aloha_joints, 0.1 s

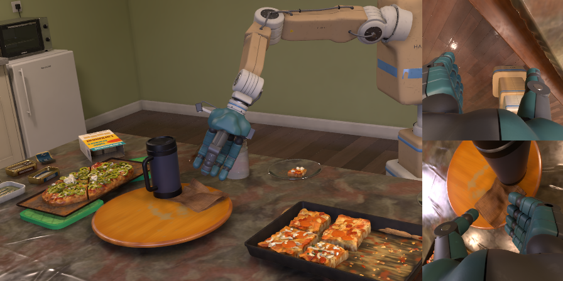R joints -24 97 79 -112 47 19, 365 -871 127, 22 -54 -82, -91 20 -37, 66, tips 0 -47 181, 43 45 184, 14 45 184, -14 45 184, -43 45 184. L joints 54 16 65 18 -116 100, 652 241 94, -2 0 -100, 0 -100 0, 156, tips 0 97 180, 43 -93 183, 14 -93 183, -14 -93 183, -43 -93 183. Torso joints 440. Camera 1952 -1021 728, -95 10 -31, 13 99 -9
[0.945, 0.279, 1.130, 0.321, -2.022, 1.741, 1.00, 0.000, 0.097, 0.180, 0.043, -0.093, 0.183, 0.014, -0.093, 0.183, -0.014, -0.093, 0.183, -0.043, -0.093, 0.183, -0.427, 1.695, 1.378, -1.958, 0.819, 0.330, 0.42, 0.000, -0.047, 0.181, 0.043, 0.045, 0.184, 0.014, 0.045, 0.184, -0.014, 0.045, 0.184, -0.043, 0.045, 0.184, 0.440]

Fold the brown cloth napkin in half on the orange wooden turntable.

[0.945, 0.279, 1.130, 0.321, -2.022, 1.740, 1.00, 0.000, 0.097, 0.180, 0.043, -0.093, 0.183, 0.014, -0.093, 0.183, -0.014, -0.093, 0.183, -0.043, -0.093, 0.183, -0.436, 1.705, 1.370, -1.938, 0.843, 0.244, 0.48, 0.000, -0.054, 0.181, 0.043, 0.051, 0.184, 0.014, 0.051, 0.184, -0.014, 0.051, 0.184, -0.043, 0.051, 0.184, 0.440]
